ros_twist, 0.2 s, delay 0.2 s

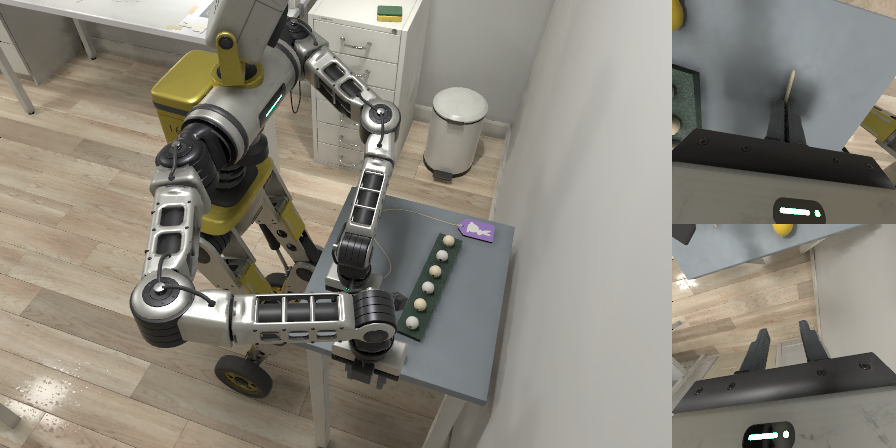R 454 -388 172, 0 0 -100, 100 2 0, 42. L 357 -177 12, 0 0 -100, -100 -2 0, 3. Base. Camera 534 -743 1021, -23 59 -77, 93 36 0

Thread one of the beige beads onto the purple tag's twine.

right_twist: {linear: {x: 0.015, y: 0.103, z: 0.000}, angular: {x: 0.01, y: -0.02, z: -0.02}}
right_gripper: {position: 0.042}
left_twist: {linear: {x: 0.004, y: 0.004, z: 0.043}, angular: {x: -0.24, y: -0.05, z: 0.04}}
left_gripper: {position: 0.000}
cmd_vel: {linear: {x: 0.000, y: 0.000}, angular: {z: 0.00}}
